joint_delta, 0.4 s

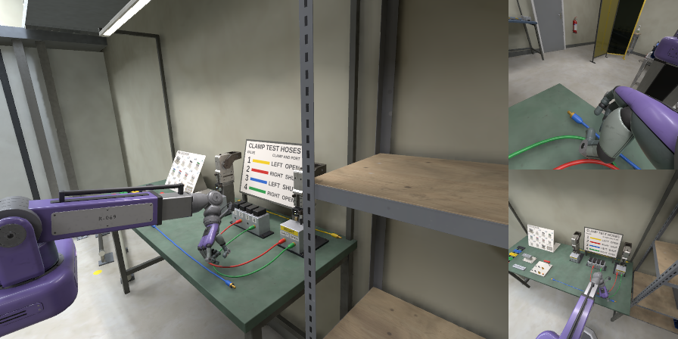R joints -5 80 90 -36 -106 167, 561 -95 62, 22 -42 -88, -90 -44 -2, 11, tips 17 27 104, 17 69 105, 6 36 86, -8 31 78, -18 32 70. Torso joints 683. Base. Camera 223 -861 586, 53 82 -24, 83 -55 -6

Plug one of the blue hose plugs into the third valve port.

R546494507558475495499t500500500i500500500m500500500r500499499l500500500 B500500500
